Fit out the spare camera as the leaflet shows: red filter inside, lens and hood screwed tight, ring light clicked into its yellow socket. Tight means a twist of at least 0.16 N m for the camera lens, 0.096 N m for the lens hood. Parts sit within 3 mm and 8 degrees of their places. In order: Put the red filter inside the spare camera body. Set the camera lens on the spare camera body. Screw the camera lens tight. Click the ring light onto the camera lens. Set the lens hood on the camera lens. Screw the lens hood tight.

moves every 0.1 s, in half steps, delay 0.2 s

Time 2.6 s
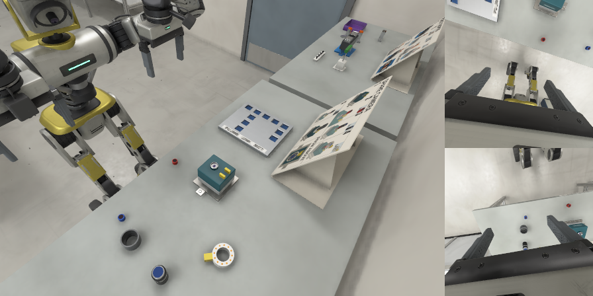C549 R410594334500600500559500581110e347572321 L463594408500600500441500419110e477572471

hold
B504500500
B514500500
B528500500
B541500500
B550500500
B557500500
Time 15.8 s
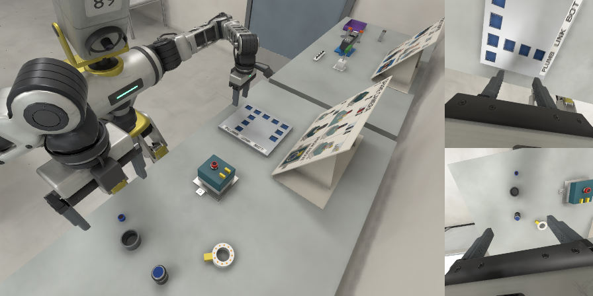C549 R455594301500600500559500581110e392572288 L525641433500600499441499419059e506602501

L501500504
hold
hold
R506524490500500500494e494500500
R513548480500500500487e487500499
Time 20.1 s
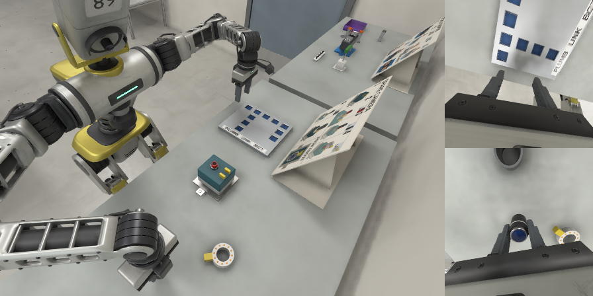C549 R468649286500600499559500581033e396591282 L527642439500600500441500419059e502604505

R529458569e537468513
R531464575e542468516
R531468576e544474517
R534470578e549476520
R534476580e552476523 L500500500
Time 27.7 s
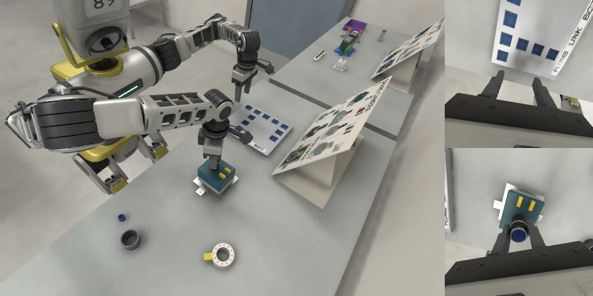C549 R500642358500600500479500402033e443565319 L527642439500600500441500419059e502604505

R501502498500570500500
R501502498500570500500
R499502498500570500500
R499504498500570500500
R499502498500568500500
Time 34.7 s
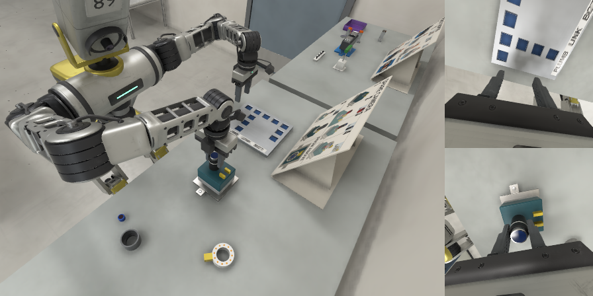C549 R500642358500600500577500437033e445576313 L527642439500600500441500419059e502604505

R500500500500530500500
R500500500500530500500
R500500500500532500500
R500500500500532500500
R500500500500530500500
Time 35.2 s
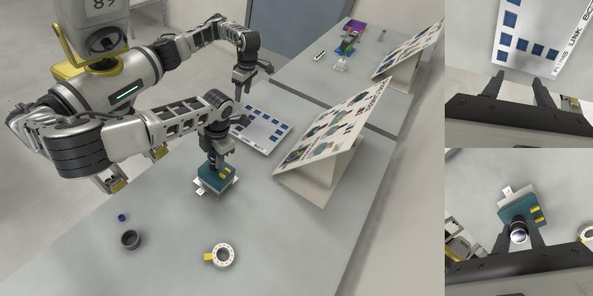C549 R500642358500600500556500417033e445574313 L527642439500600500441500419059e502604505

R500500500500530500500
R500500500500530500500
R500500500500530500500
R500500500500530500500
R500500500500530500500
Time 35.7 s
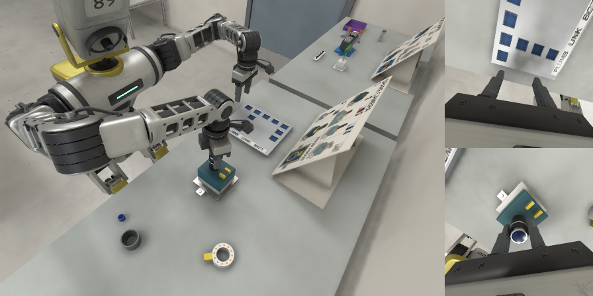C549 R500642358500600500529500404033e444573314 L527642439500600500441500419059e502604505

R500500500500530500500
R500500500500526500500
R500500500500514500500
hold
hold
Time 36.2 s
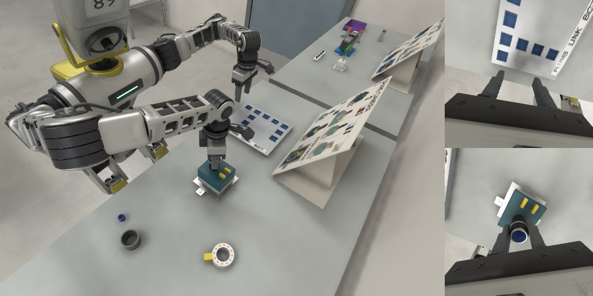C549 R500642358500600500504500400033e444571315 L527642439500600500441500419059e502604505

R500500500500510500500
R500500500500540500500
R500502500500566500500
R500502500500576500500
R500502500500578500500
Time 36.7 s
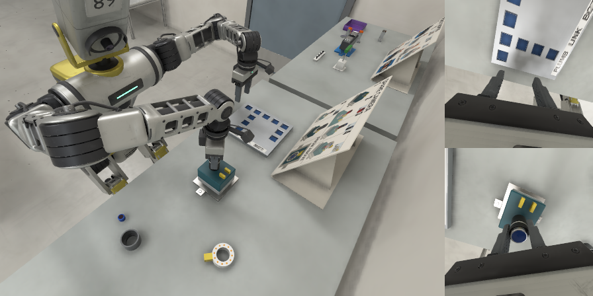C549 R500642358500600500493500400033e444570316 L527642439500600500441500419059e502604505

R500500500500578500500
R500500500500578500500
R500500500500576500500
R500500500500576500500
R500500500500578500500
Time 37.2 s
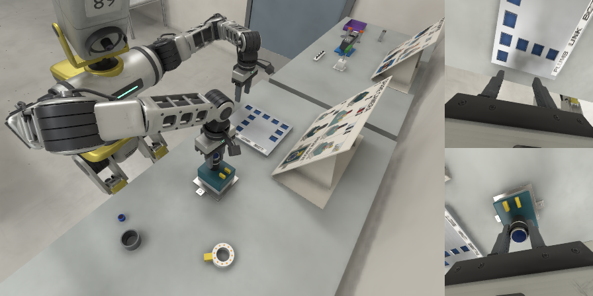C549 R500642358500600500424500435033e443566319 L527642439500600500441500419059e502604505

R500500500500578500500
R500500500500578500500
R500500500500578500500
R500500500500578500500
R500500500500578500500
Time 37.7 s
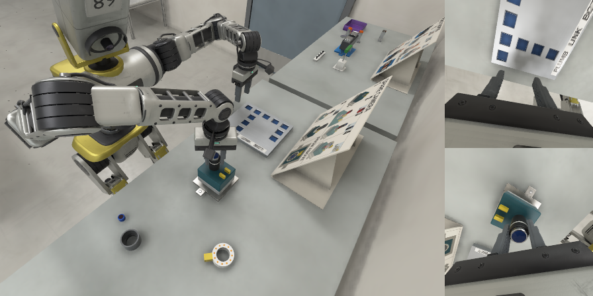C549 R500642358500600501400500503033e442561323 L527642439500600500441500419059e502604505

R500500500500576500500
R500500500500568500500
R498502501500552500500
R500500500500528500500
hold
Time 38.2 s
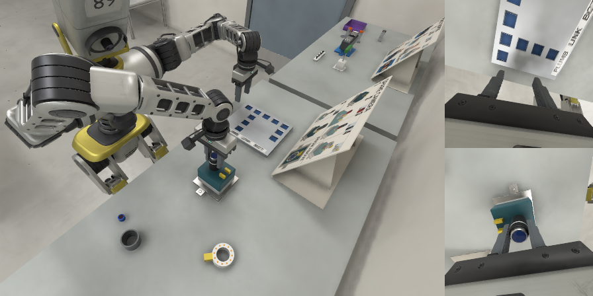C549 R500642357500600501426500568033e441556329 L527642439500600500441500419059e502604505

hold
R500500500500500500518
hold
hold
hold
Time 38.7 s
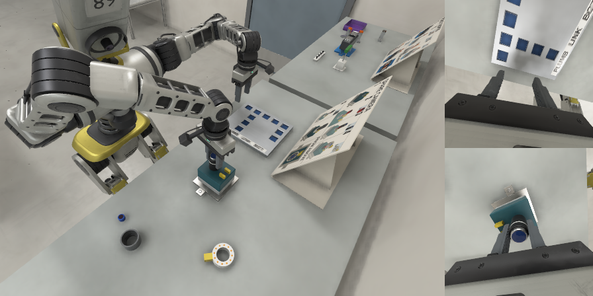C549 R500642358500600500436500576041e441555330 L527642439500600500441500419059e502604505

hold
R500500500500484500500
R500500500500440500500
R500500500500400500500
R500500500500386500500
R501500502500382500500
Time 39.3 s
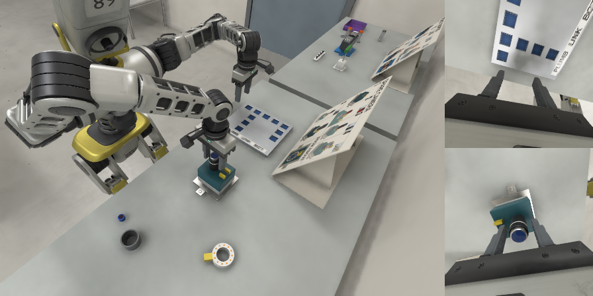C549 R500642358500600500421500562051e441556328 L527642439500600500441500419059e502604505

R501500502500382500500
R500502500500382500500
R500502500500382500500
R500500500500382500500
R500500500500382500500
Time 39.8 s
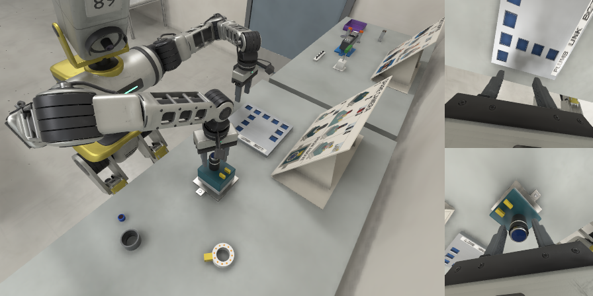C549 R500642358500600501410500457051e443565319 L527642439500600500441500419059e502604505

R500500500500382500500
R502500499500382500500
R502500499500382500500
R500500500500382500500
R500500500502396499500
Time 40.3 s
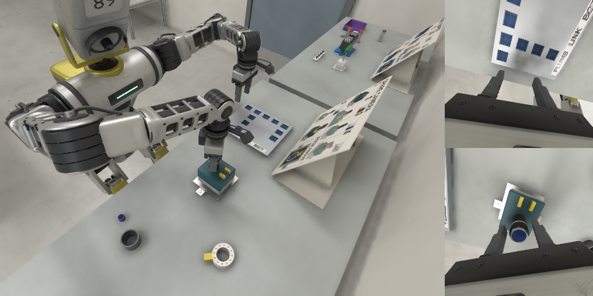C549 R500642358499600500488500401051e445574314 L527642439500600500441500419059e502604505

R500500500502442499500
R498500499500482500500
R498500501
hold
hold
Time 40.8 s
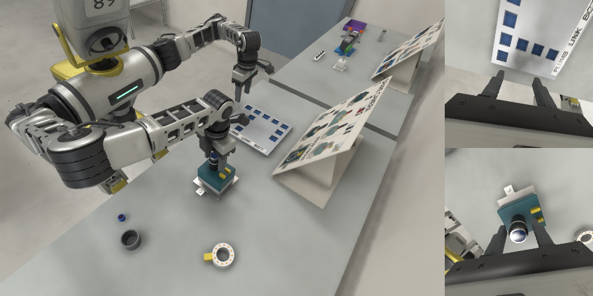C549 R500642358500600500565500424051e445578312 L527642439500600500441500419059e502604505

R500500500500502500496
hold
R500500500500500500500
R500500500500500500496
hold
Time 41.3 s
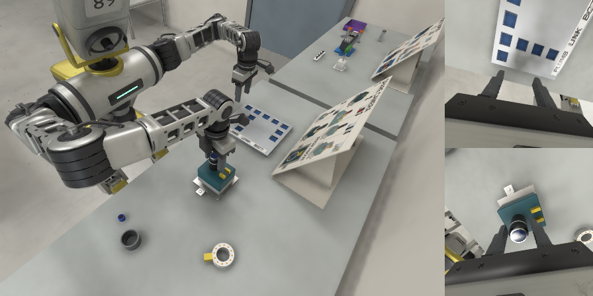C549 R500642358499600500564500423047e445578312 L527642439500600500441500419059e502604505

R500500500500500500496
hold
R500500500500500500496
hold
R500500500500500500496
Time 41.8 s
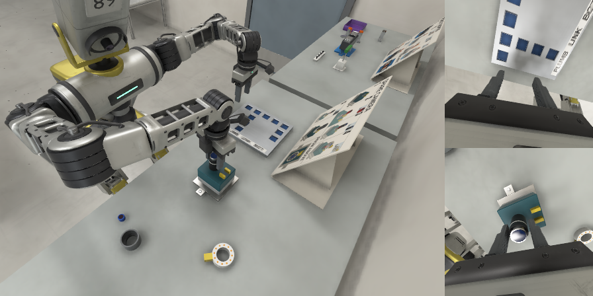C549 R500642358500600500564500424035e445578312 L527642439500600500441500419059e502604505

hold
R500500500500500500496
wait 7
R500500500500510500500
R500500500500540500500
R500500500500566500500
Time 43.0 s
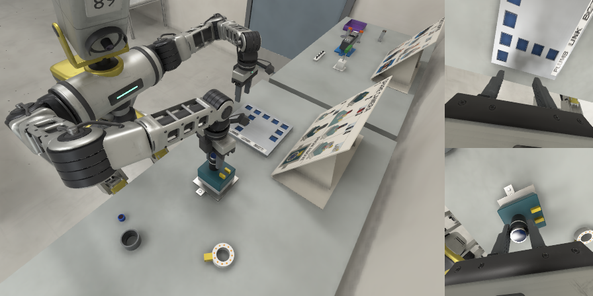C549 R500642358499600500564500423033e445578312 L527642439500600500441500419059e502604505

R500500500500576500500
R500500500500578500500
R500500500500578500500
R500500500500578500500
R500500500500580500500
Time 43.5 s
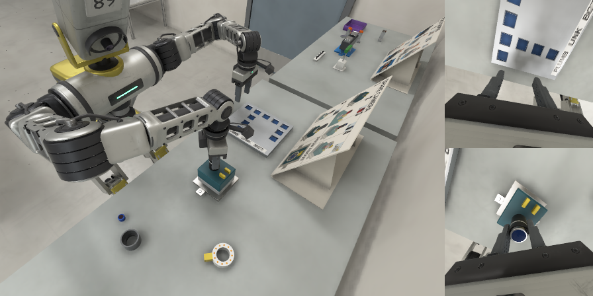C549 R500642358499600500505500400033e445575313 L527642439500600500441500419059e502604505

R500500500500580500500
R500500500500578500500
R500500500500578500500
R500500500500578500500
R500500500500578500500
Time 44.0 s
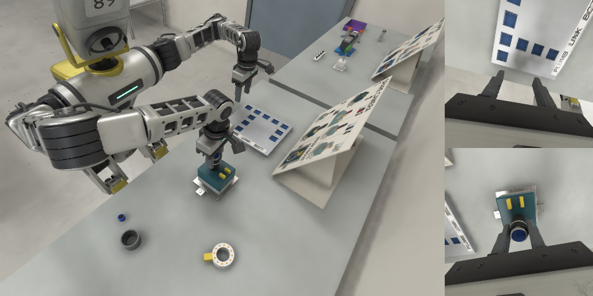C549 R500642358500600501436500423033e444571315 L527642439500600500441500419059e502604505

R500502500500580500500
R500502500500580500500
R500502500500578500500
R500500500500578500500
R500500500500578500500
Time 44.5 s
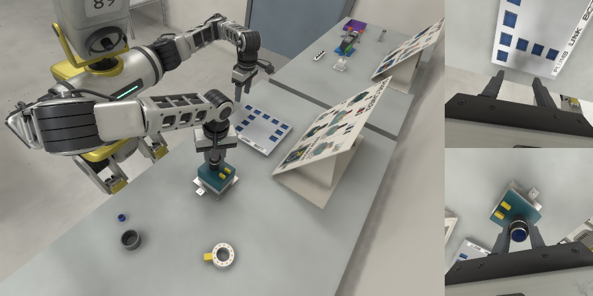C549 R500642358500600501401500488033e443567318 L527642439500600500441500419059e502604505

R500500500500578500500
R500500500500578500500
R500500500500578500500
R500500500500568500500
R500500500500540500500
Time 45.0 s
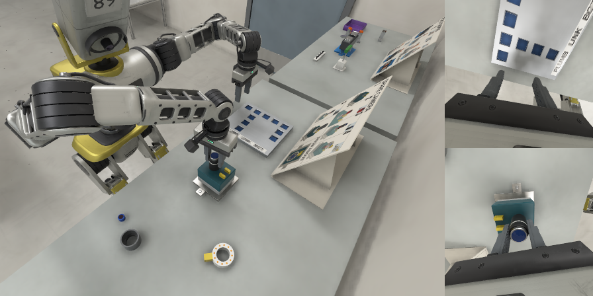C549 R500642358501600500419500558033e442561323 L527642439500600500441500419059e502604505

hold
hold
R500500500500500500518
hold
hold
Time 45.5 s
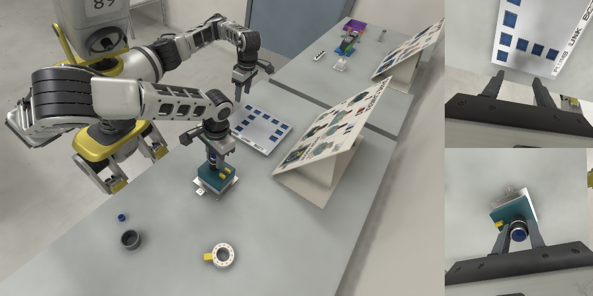C549 R500642358501600500436500577034e442559325 L527642439500600500441500419059e502604505

hold
hold
R500500500500486500500
R500500500500440500500
R500500500500400500500
R500500500500384500500
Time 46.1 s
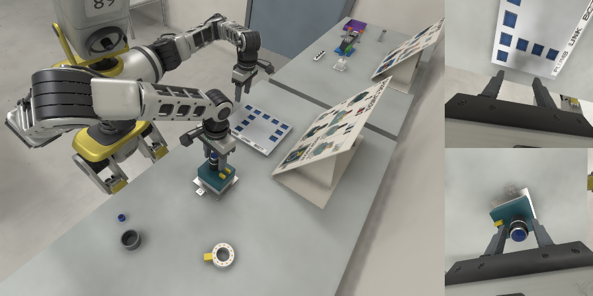C549 R500642358501600500428500570051e442559325 L527642439500600500441500419059e502604505

R499500498500382500500
R499500498500382500500
R500500500500382500500
R501500502500382500500
R500500500500382500500
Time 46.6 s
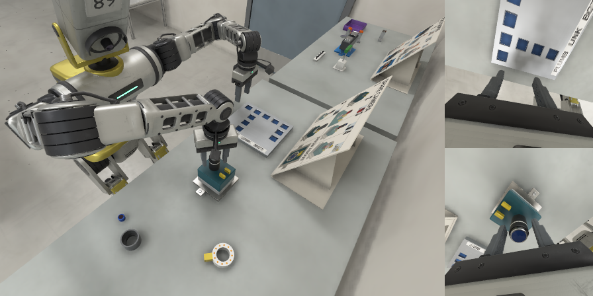C549 R500642358500600501405500468051e443567317 L527642439500600500441500419059e502604505

R499500498500382500500
R500502500500382500500
R500502500500382500500
R500500500502382499500
R500500500502382499500
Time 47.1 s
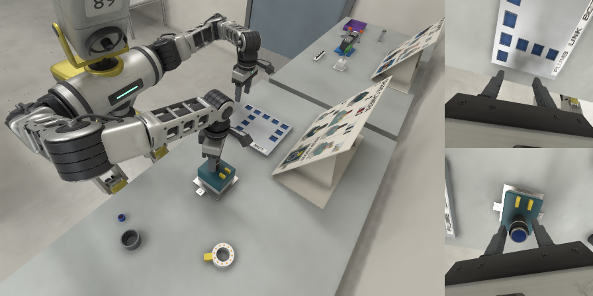C549 R500642358499600500477500403051e445576313 L527642439500600500441500419059e502604505

R500500500499396498500
R500500500500442500500
R500500500500482500500
hold
hold
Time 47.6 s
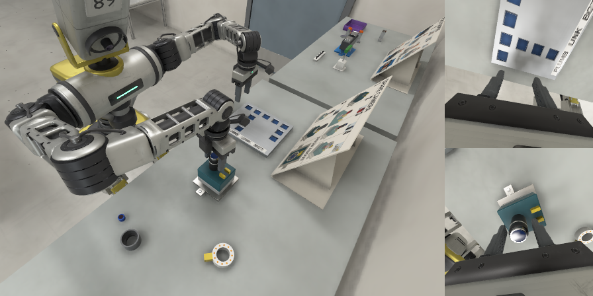C549 R500642358499600500564501423051e446581310 L527642439500600500441500419059e502604505

hold
R500500500500500500496
hold
R500500500500500500496
hold
R500500500500500500496
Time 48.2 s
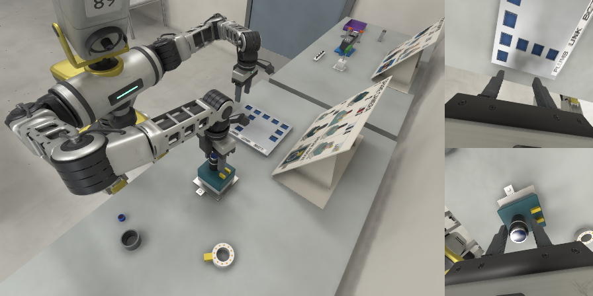C549 R500642358500600500565500424047e446581310 L527642439500600500441500419059e502604505

hold
R500500500500500500496
hold
R500500500500500500496
hold
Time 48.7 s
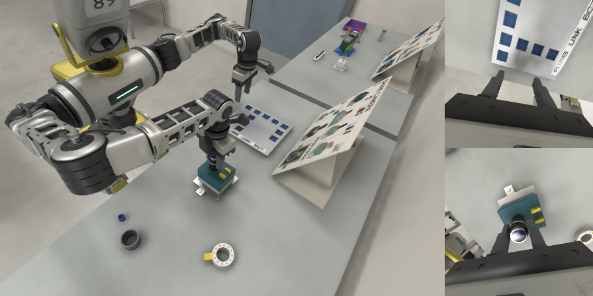C549 R500642358500600500565500424035e446581310 L527642439500600500441500419059e502604505

R500500500500500500496
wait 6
R500500500500510500500
R500500500500540500500
R500500500500568500500
R500500500500578500500
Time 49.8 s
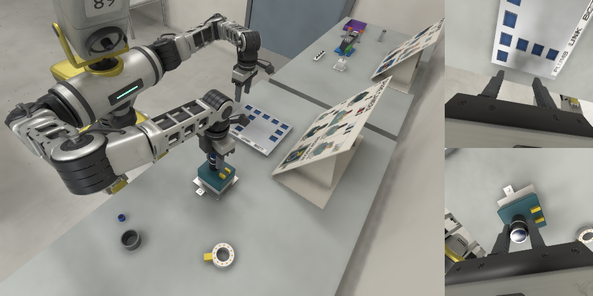C549 R500642358500600500559500419033e446581310 L527642439500600500441500419059e502604505

R500500500500578500500
R500500500500578500500
R500500500500578500500
R500500500500578500500
R500500500500578500500
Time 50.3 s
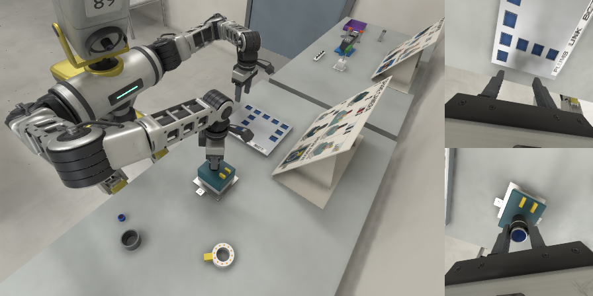C549 R500642358500600500490500400033e445578312 L527642439500600500441500419059e502604505

R500500500500580500500
R500500500500580500500
R500500500500578500500
R500500500500578500500
R500500500500578500500
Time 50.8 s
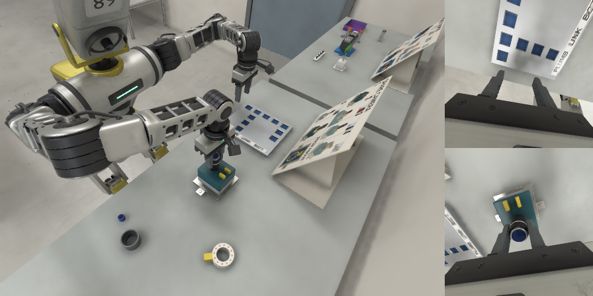C549 R500642358500600500425500434033e444574313 L527642439500600500441500419059e502604505

R500500500500578500500
R500500500500578500500
R500500500500580500500
R500500500500580500500
R500500500500578500500
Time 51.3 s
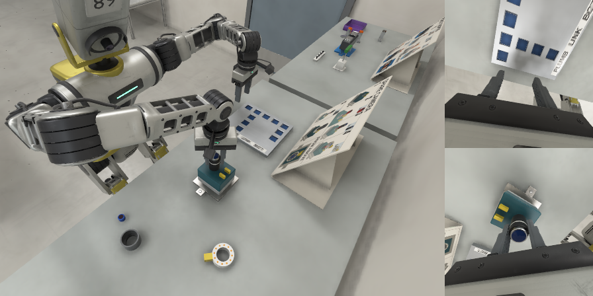C549 R500642358500600500400500502033e444570316 L527642439500600500441500419059e502604505

R500500500500578500500
R500500500500566500500
R500500500500550500500
R501500502500540500500
R500500500500528500500
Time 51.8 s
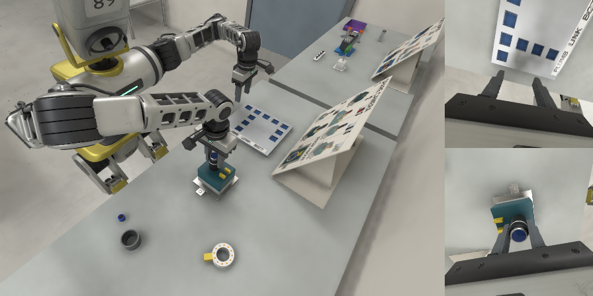C549 R500642358500600500424500565033e443565319 L527642439500600500441500419059e502604505

hold
R500500500500502500500
hold
R500500500500500500518
hold
hold
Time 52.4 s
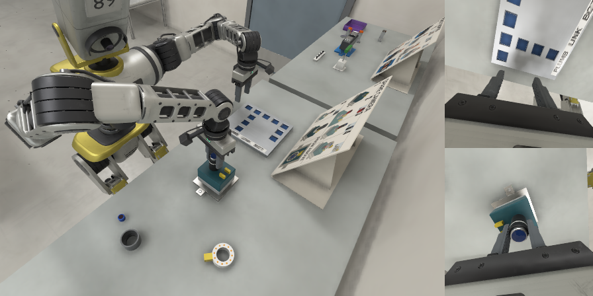C549 R500642358500600500436500577033e442560324 L527642439500600500441500419059e502604505

hold
hold
R500500500500486500500
R500500500500440500500
R500500500500400500500
R500500500500384500500
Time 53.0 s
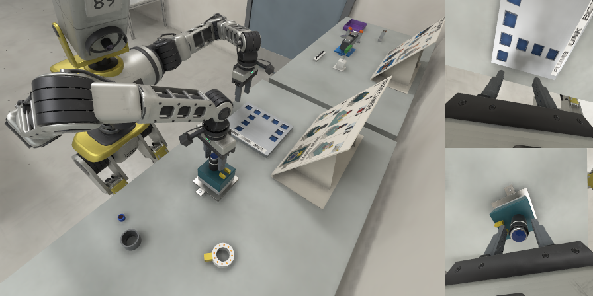C549 R500642358500600500433500574051e442561323 L527642439500600500441500419059e502604505

R500500500500382500500
R499500498500382500500
R500500500500382500500
R500500500500382500500
R502500499500382500500
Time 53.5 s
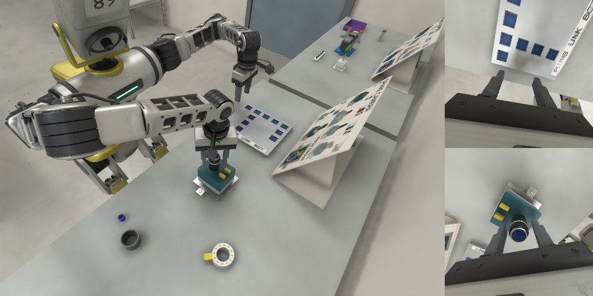C549 R500642358500600501402500479051e443569316 L527642439500600500441500419059e502604505

R500502500500382500500
R500502500500382500500
R500500500500382500500
R500500500502382499500
R498500501500382500500
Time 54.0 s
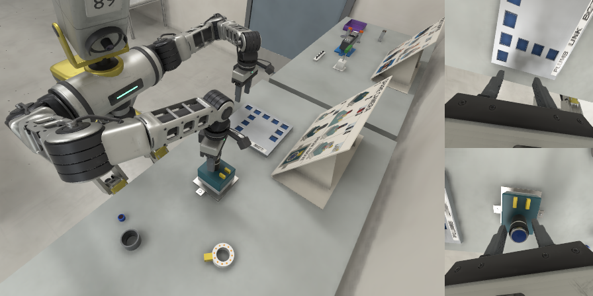C549 R500642358499600500477500403051e445577312 L527642439500600500441500419059e502604505

R498500501500396500500
R501500502500442500500
R502500499500482500500
R500500500
hold
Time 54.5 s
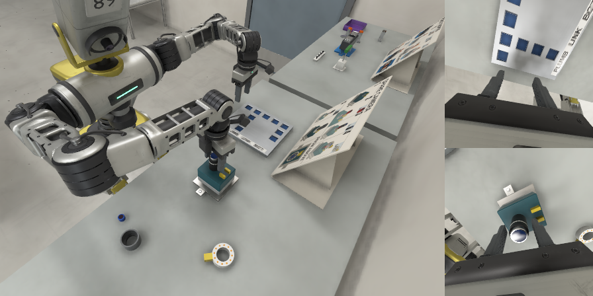C549 R500642358499600500562500422051e446582310 L527642439500600500441500419059e502604505

hold
R500500500500500500496
hold
R500500500500500500496
hold
R500500500500500500496
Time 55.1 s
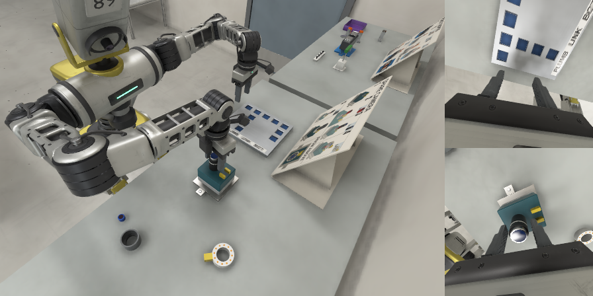C549 R500642358499600500565500424047e446582310 L527642439500600500441500419059e502604505

hold
R500500500500500500496
hold
R500500500500502500496
hold
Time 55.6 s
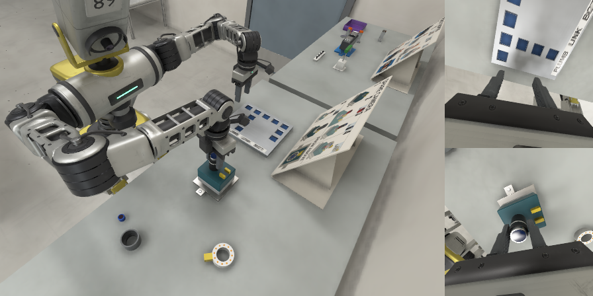C549 R500642358499600500565500424035e446582310 L527642439500600500441500419059e502604505

R500500500500500500496
hold
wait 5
R500500500500510500500
R500500500500538500500
R500500500500566500500
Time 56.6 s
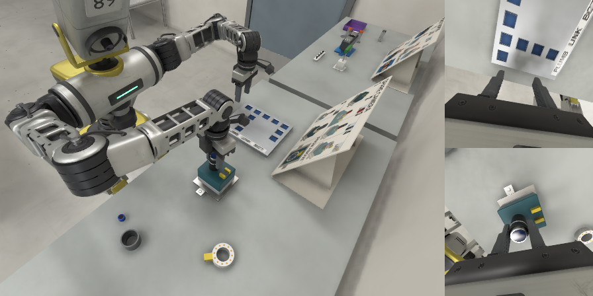C549 R500642358499600500564500423033e446582310 L527642439500600500441500419059e502604505

R500500500500576500500
R500500500500578500500
R500500500500578500500
R500500500500578500500
R500500500500578500500
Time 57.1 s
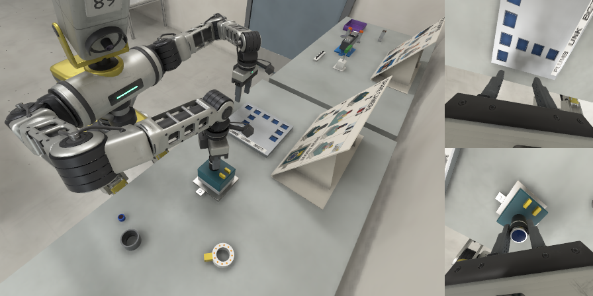C549 R500642358499600500513500401033e445580311 L527642439500600500441500419059e502604505

R500500500500578500500
R500500500500578500500
R500500500500578500500
R500500500500578500500
R500500500500578500500
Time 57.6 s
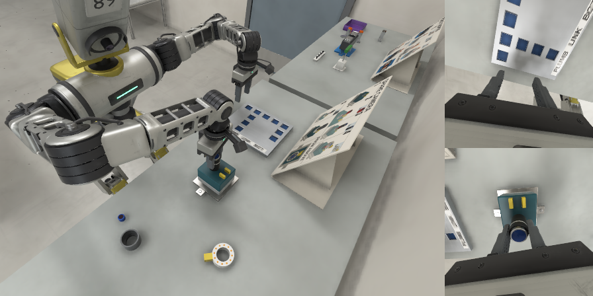C549 R500642358500600501442500418033e445576312 L527642439500600500441500419059e502604505

R500500500500578500500
R500500500500578500500
R500500500500568500500
R500500500500538500500
R500500500500512500500
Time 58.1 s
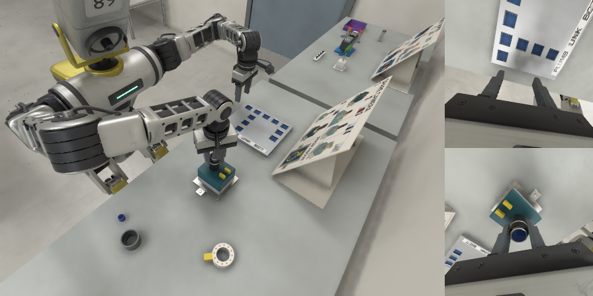C549 R500642358500600501402500479033e444572314 L527642439500600500441500419059e502604505

hold
hold
R500500500500500500518e503520489
hold
hold
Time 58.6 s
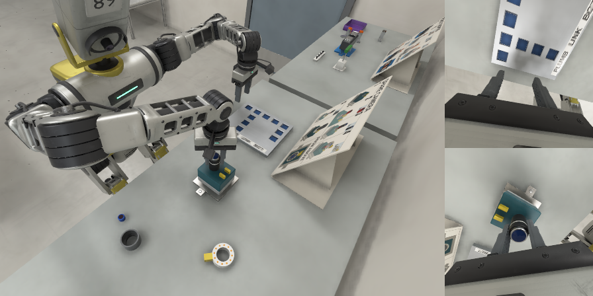C549 R500642358500600501400500496033e444571315 L527642439500600500441500419059e502604505

R500500500
hold
hold
R500500500500500500496
hold
R500500500500500500496
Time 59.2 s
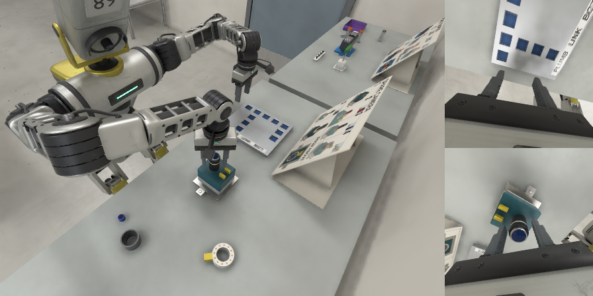C549 R500642358500600501400500496051e444573314 L527642439500600500441500419059e502604505

hold
R500500500500500500496
hold
R500500500500500500496
hold
